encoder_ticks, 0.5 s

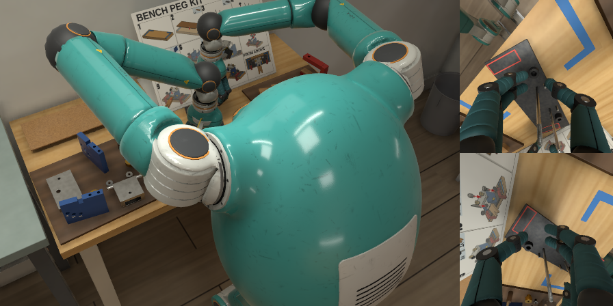R joints 87 41 -74 93 82 -85 -131, 477 -73 71, -1 -1 -100, -93 -36 1, 26, tips 0 -22 145, 12 21 146, -12 22 146. L joints 109 38 -103 121 -97 63 148, 333 35 60, 2 1 -100, 73 68 3, 27, tips 0 23 146, 12 -21 147, -12 -21 147. Torso joints 461. Base. Camera -355 417 934, 54 -37 -75, -53 -85 3
3038,2516,1209,3109,2976,1084,557,26,0,-22,145,12,21,146,-12,22,146,3284,2482,876,3420,947,2761,3736,27,0,23,146,12,-21,147,-12,-21,147,461,0,0,2048

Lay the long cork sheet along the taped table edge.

3068,2403,1186,3022,2966,1091,269,26,0,-22,145,12,21,146,-12,22,146,3283,2482,877,3421,945,2761,3746,26,0,23,145,12,-21,147,-12,-21,147,461,0,0,2048
